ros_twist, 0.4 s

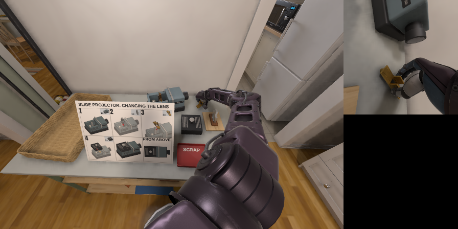R 389 -686 29, -2 -45 -89, 100 -4 0, 24, tips 13 17 105, 20 54 106, 5 54 106, -8 34 47, -18 34 43. Base. Head -48 47. Camera 104 -63 612, 45 -50 -74, -74 -67 0

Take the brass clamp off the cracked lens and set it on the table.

twist: {linear: {x: -0.001, y: 0.001, z: 0.057}, angular: {x: 0.00, y: 0.00, z: 0.00}}
gripper: {position: 0.049}
thumb: {thumb_x: -0.001, thumb_y: -0.022, thumb_z: 0.000}
index: {index_x: 0.000, index_y: 0.035, index_z: 0.000}
middle: {middle_x: 0.000, middle_y: 0.038, middle_z: -0.002}
ring: {ring_x: 0.000, ring_y: 0.003, ring_z: 0.013}
little: {little_x: -0.001, little_y: -0.003, little_z: 0.010}
cmd_vel: {linear: {x: 0.000, y: 0.000}, angular: {z: 0.000}}
head: {pan: 0.00, tilt: 0.00}
